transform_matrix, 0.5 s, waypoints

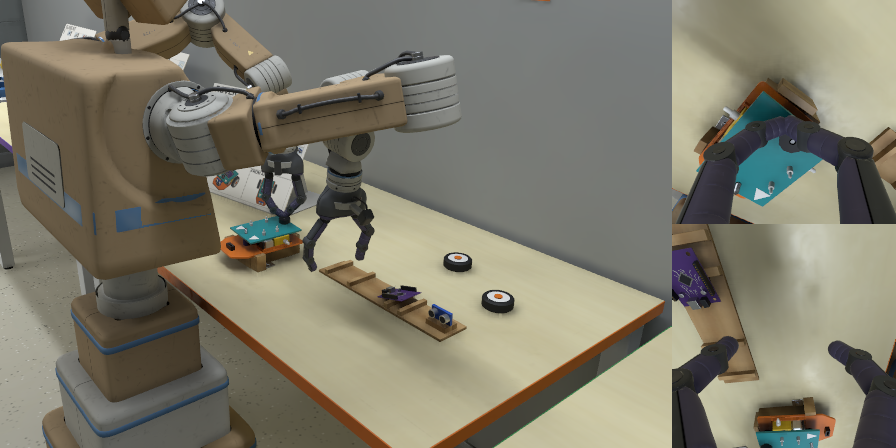R 299 -235 105, 2 13 -99, -98 17 0, 80, tips 0 -49 146, 0 48 147. L 382 55 80, 1 1 -100, 63 -78 0, 0, tips 0 6 143, 0 -3 142. Base. Camera -373 -1062 613, 58 72 -38, 78 -63 1
right matrix: -0.173 -0.985 0.021 0.299 -0.976 0.174 0.134 -0.235 -0.136 0.002 -0.991 0.105; gripper: 0.080; thumb: 0.000 -0.049 0.146; index: 0.000 0.048 0.147
left matrix: 0.776 0.631 0.013 0.382 0.631 -0.776 0.013 0.055 0.018 -0.001 -1.000 0.080; gripper: 0.000; thumb: 0.000 0.006 0.143; index: 0.000 -0.003 0.142
base: 0.000 0.000 0.000

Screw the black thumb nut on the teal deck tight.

right matrix: -0.173 -0.985 0.022 0.298 -0.976 0.174 0.134 -0.236 -0.136 0.002 -0.991 0.105
left matrix: 0.834 0.552 0.016 0.381 0.552 -0.834 0.013 0.055 0.020 -0.002 -1.000 0.082; gripper: 0.014; thumb: 0.000 0.018 0.147; index: 0.000 -0.013 0.147
